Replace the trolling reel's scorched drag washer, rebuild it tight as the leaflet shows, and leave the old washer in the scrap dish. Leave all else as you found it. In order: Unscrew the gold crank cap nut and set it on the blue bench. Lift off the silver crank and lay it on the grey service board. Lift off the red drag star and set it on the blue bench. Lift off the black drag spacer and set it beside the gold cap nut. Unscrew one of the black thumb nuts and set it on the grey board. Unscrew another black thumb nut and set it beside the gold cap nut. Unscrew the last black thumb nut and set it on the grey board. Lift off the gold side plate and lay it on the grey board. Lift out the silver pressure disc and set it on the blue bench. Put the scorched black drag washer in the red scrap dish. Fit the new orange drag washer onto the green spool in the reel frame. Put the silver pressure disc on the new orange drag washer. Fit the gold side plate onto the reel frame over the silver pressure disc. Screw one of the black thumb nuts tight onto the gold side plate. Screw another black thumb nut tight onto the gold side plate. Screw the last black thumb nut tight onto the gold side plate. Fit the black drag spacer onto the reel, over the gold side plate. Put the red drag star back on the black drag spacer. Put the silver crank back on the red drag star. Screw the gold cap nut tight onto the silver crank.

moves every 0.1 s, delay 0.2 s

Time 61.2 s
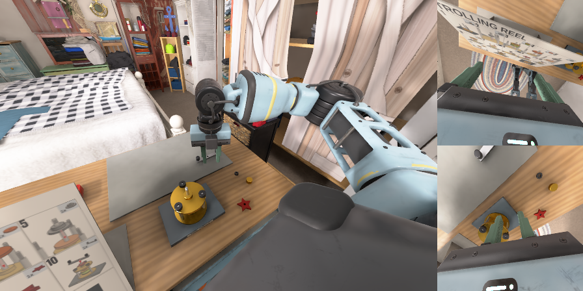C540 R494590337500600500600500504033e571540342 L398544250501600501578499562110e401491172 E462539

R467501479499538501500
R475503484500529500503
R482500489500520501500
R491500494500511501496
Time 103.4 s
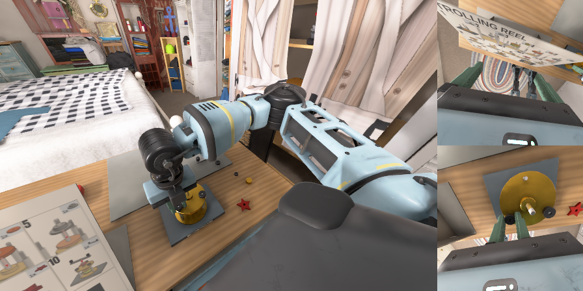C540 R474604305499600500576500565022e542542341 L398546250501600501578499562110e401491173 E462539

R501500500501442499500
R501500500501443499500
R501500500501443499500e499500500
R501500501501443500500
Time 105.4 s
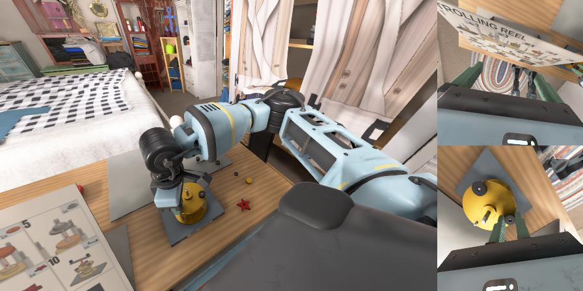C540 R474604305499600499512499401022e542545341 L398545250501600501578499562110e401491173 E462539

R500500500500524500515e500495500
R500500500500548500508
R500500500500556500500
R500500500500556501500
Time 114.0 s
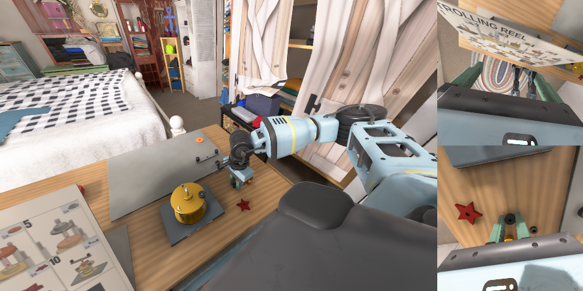C540 R519628340500600500439500579022e594553336 L397546250501600501578499562110e401491173 E462539

hold
R500500500500500500515
R500500500500500500512
hold
hold
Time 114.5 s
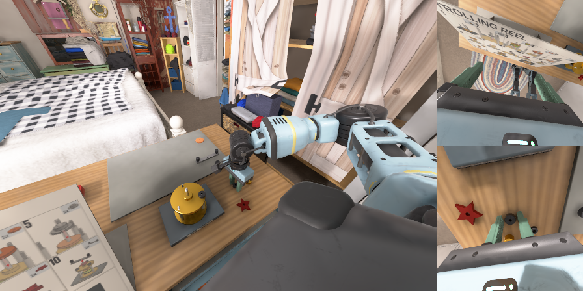C540 R519628340500600500439500580036e594553336 L397546250501600501578499562110e401491173 E462539

hold
R500495500500501500500
R499488500500502500500
R498480499500514500500
R498474498500529500500
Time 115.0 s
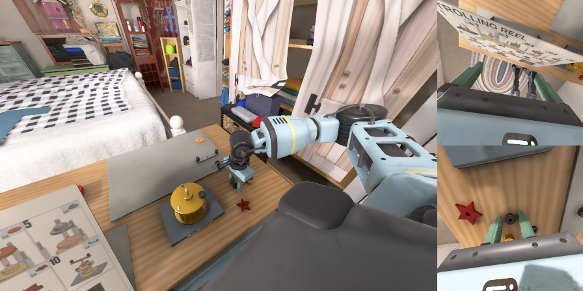C540 R519627339500600500440500580034e594553336 L397546250501600501578499562110e401491173 E462539

R497468497500539501500
R496463496499545501500e500488500
R495462495499548500500e498486501
R494464495499549500500e495487502
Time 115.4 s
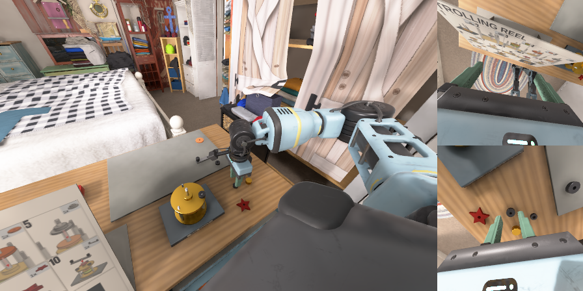C540 R518616339500600501474499596034e595550335 L397546250501600501578499562110e401491173 E462539

R492468494499549500500
R491471492499549500500
R486474489500548501500
R483482485499548500503e481490507
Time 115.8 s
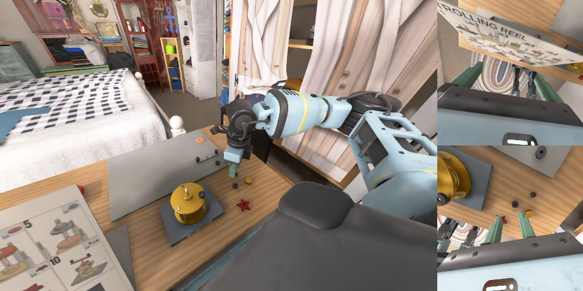C540 R516600337500600500545500589034e593544336 L397546250501600501578499562110e401491173 E462539

R478490482499548500500e476489508
R474497480499547500495e472492508
R471500478499546500500e466492508
R471503477499546500500
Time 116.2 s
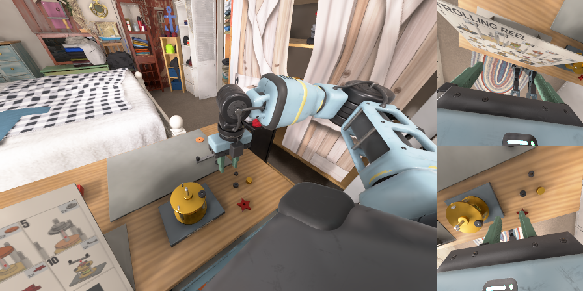C540 R509591330500600500593500537037e585539339 L398545250501600501578499562110e401491172 E462539

R473504477500544500500
R476501480500539501500
R481501485499531501500
R487501489499522501500
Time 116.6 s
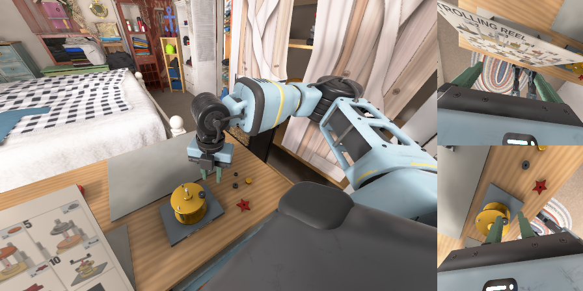C540 R496593321500600500595500470032e570538342 L397546250501600501578499562110e401491173 E462539

R492500494500513500500
R497500498e497495500
hold
hold
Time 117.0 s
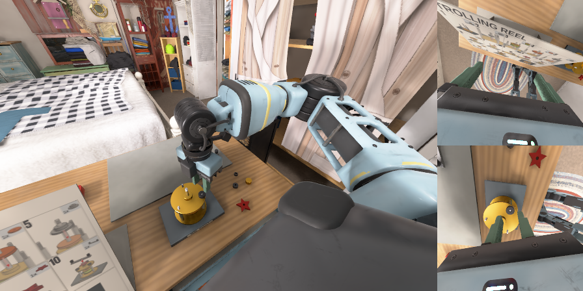C540 R490593315500600500579500438032e562537342 L397546250501600501578499562110e401491173 E462539

R500501500
R500507500
R500515500
R500521500
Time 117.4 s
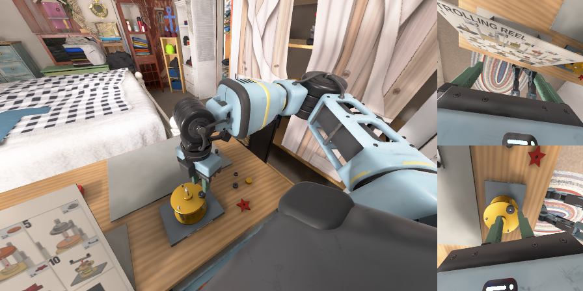C540 R490593315500600500578500438032e562536342 L397546250501600501578499562110e401491173 E462539

R500523500
R500520500
R500514500
R500507500
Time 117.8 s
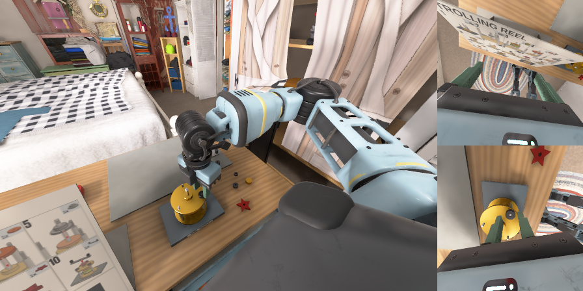C540 R490601315500600500578500438032e561540343 L397546250501600501578499562110e401491173 E462539

hold
hold
hold
R500500500500500500483
hold
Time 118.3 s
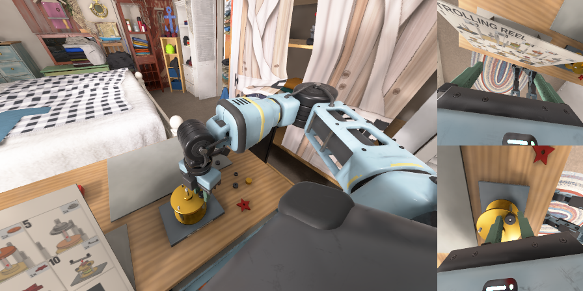C540 R490605315500600500578500438032e561542343 L397546250501600501578499562110e401491173 E462539

hold
hold
R500500500500487500500
R500500500500465500500
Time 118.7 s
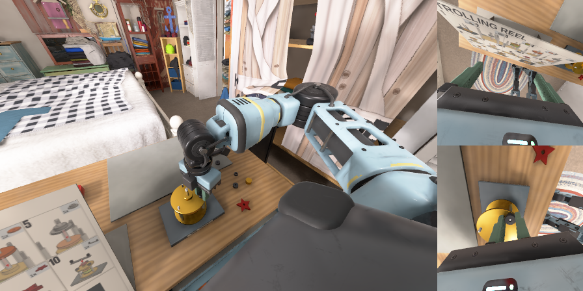C540 R490605315500600500578500438022e561542343 L397546250501600501578499562110e401491173 E462539

R500500500500449500490e501499500
R500500500501444500500
R500500500501443500500
R500500500501444500500e500499500
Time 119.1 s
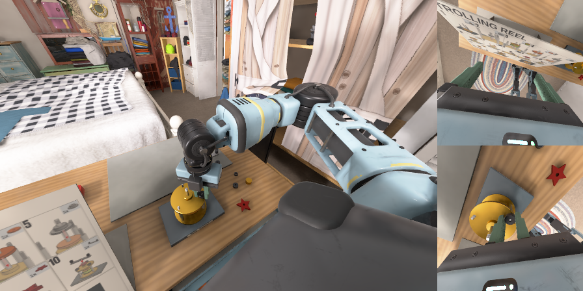C540 R490605315500600500599500489021e561542343 L397546250501600501578499562110e401491173 E462539

R500500500501444500500
R501500500501443500500
R501500500501443500500e501500500
R501500500501444499500
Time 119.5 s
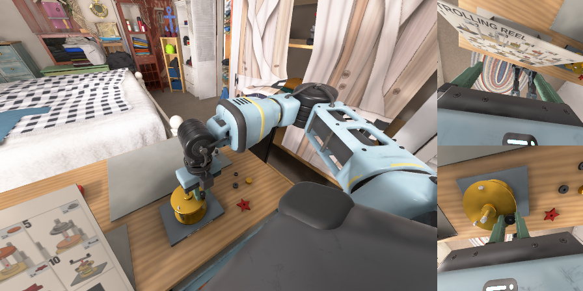C540 R490605315499600499574501568021e562542343 L397546250501600501578499562110e401491173 E462539

R501500500502444499500
R501500500502443500500e500499500
R501500501501443500500
R501500501501444499500
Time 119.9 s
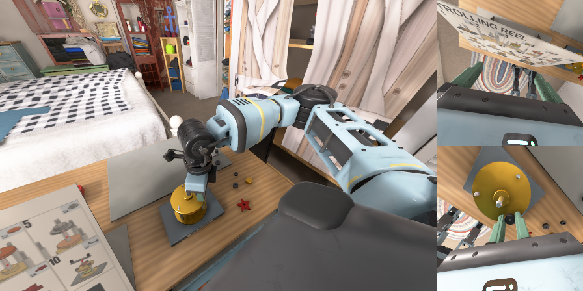C540 R490605315500600499497500600021e562543343 L397546250501600501578499562110e401491173 E462539

R501500501502444500500e498499499
R501500501502443500500
R501500501501443500500
R501500501501443500500
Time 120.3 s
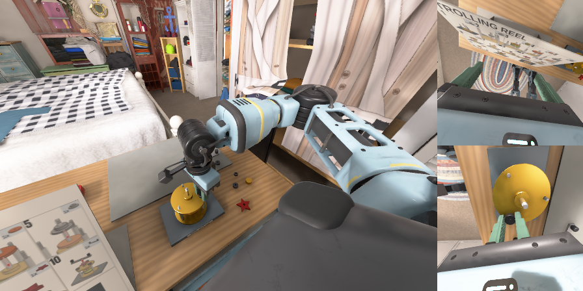C540 R490605315500600499423500563021e562543343 L397546250501600501578499562110e401491173 E462539

R501500501502444500500e500498500
R500500501502444500500
R500500501501443500500
R500500501501443500500e500499500
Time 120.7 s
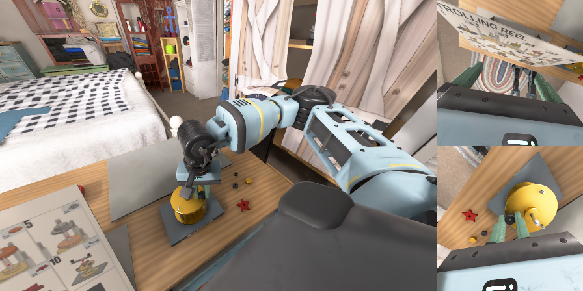C540 R490605315500600500401500483021e562544343 L397546250501600501578499562110e401491173 E462539

R500500501501443500500
R500500501501444500500
R500500501501444500500
R500500501501453500500e500499500
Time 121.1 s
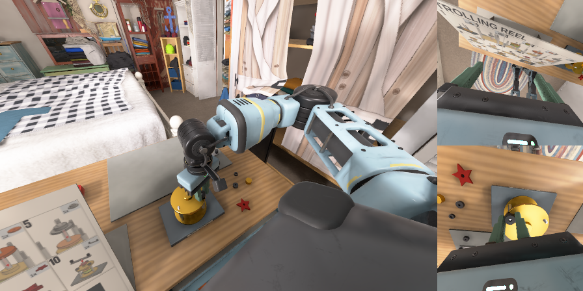C540 R490605315500600499448499414021e562543343 L397546250501600501578499562110e401491173 E462539

R500500501501474500500
R500500501501492500500
hold
hold
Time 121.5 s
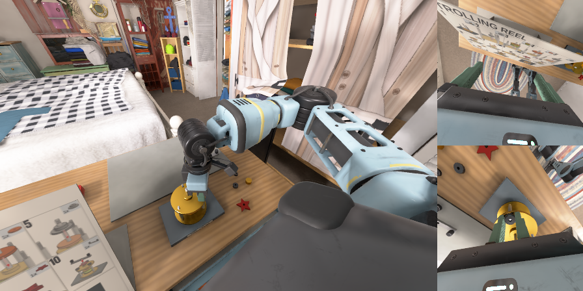C540 R490605315500600499500499400021e562544343 L397546250501600501578499562110e401491173 E462539

R500500501501524500515
R500500500501548500509e499498500
R500500500501556500500
R500500500500556500500
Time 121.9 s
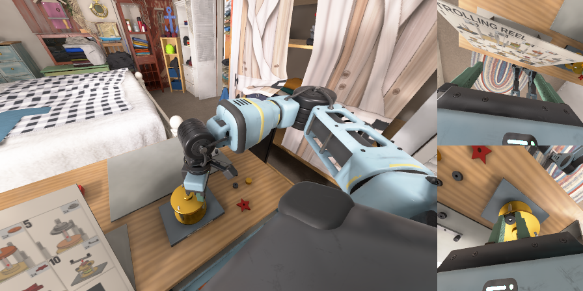C540 R490605315500600499476499403029e562544343 L397546250501600501578499562110e401491173 E462539

R500500500500556500500e499498500
R500500500500557501500
R500500500500556501500
R500500500499556500500e500499500
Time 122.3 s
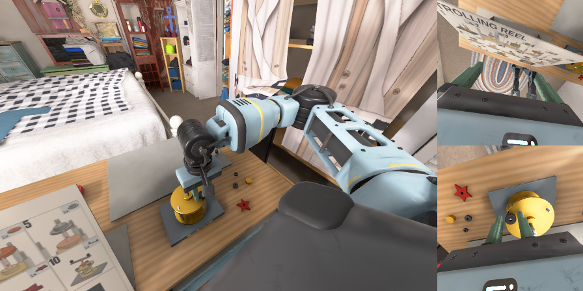C540 R490605315500600500411500454030e561543343 L397546250501600501578499562110e401491173 E462539

R500500500499556500500
R500500500499557501500
R500500500499557501500e502499500
R500500500500557500500
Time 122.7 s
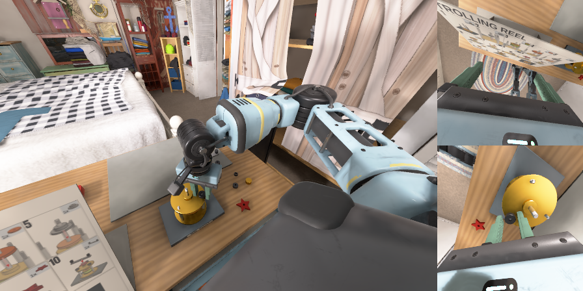C540 R490605315500600500404500526030e561543343 L397546250501600501578499562110e401491173 E462539

R500500500500556500500
R500500500499556500500e501498500
R500500500499556500500
R500500500500556500500
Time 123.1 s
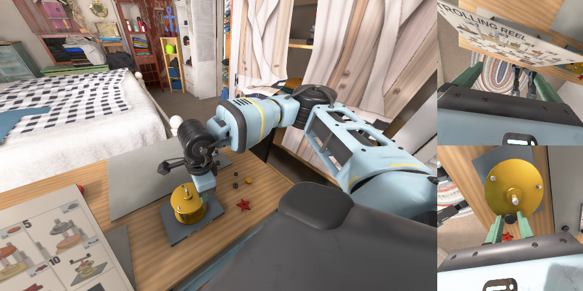C540 R490605315500600500467500594030e562543343 L397546250501600501578499562110e401491173 E462539

R500501500500557500500e499498500
R500500500500557501500
R500499500499556501500
R500500500499556500500e500499500
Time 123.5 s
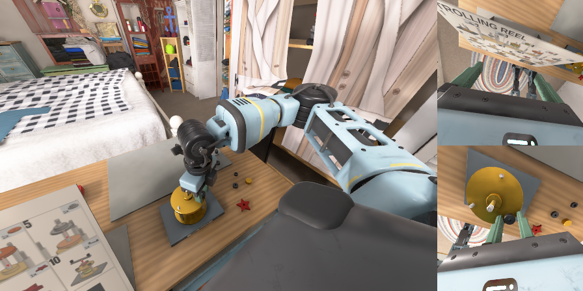C540 R490605315500600500550500587030e561542343 L397546250501600501578499562110e401491173 E462539

R500500500499557500500
R500500500500557500500
R500500500500554500500e499499500
R500500500499535500500
